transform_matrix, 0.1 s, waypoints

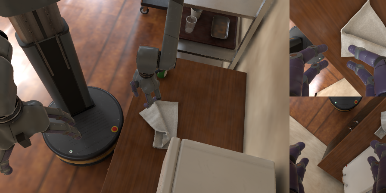R 560 -139 444, 0 0 -100, 0 100 0, 151, tips 22 -87 176, 22 87 176, -22 87 176, -22 -87 176. L 396 271 92, 1 0 -100, 99 12 1, 48, tips 22 33 176, 22 -33 176, -22 -33 176, -22 33 176. Camera 856 -35 1024, -43 28 -86, 51 86 3
right matrix: -1.000 0.000 0.000 0.560 0.000 1.000 -0.001 -0.139 0.000 -0.001 -1.000 0.444; gripper: 0.151; thumb: 0.022 -0.087 0.176; index: 0.022 0.087 0.176; middle: -0.022 0.087 0.176; ring: -0.022 -0.087 0.176
left matrix: -0.123 0.992 0.010 0.396 0.992 0.123 -0.004 0.271 -0.005 0.010 -1.000 0.092; gripper: 0.048; thumb: 0.022 0.033 0.176; index: 0.022 -0.033 0.176; middle: -0.022 -0.033 0.176; ring: -0.022 0.033 0.176

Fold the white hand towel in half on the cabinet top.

right matrix: -1.000 0.000 0.000 0.561 0.000 1.000 0.000 -0.139 0.000 0.000 -1.000 0.444
left matrix: -0.303 0.952 0.030 0.411 0.953 0.304 -0.014 0.265 -0.022 0.024 -0.999 0.084; gripper: 0.040; thumb: 0.022 0.029 0.174; index: 0.022 -0.026 0.174; middle: -0.022 -0.025 0.174; ring: -0.022 0.026 0.174
